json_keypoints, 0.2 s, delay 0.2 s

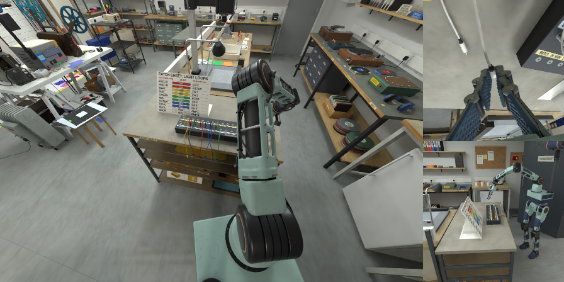R 630 -288 984, 48 11 -87, -24 97 0, 10. Base. Camera -4 123 1588, 64 -10 -76, -16 -99 0
{"arm": {"points": [572.1, -302.0, 1088.1, 633.7, -303.0, 984.0, 626.6, -273.5, 983.9]}, "base": [0.0, 0.0, 0.000]}

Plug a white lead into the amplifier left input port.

{"arm": {"points": [591.9, -287.7, 1181.9, 618.9, -283.9, 1064.6, 608.7, -266.7, 1064.5]}, "base": [0.2, 0.1, 0.000]}
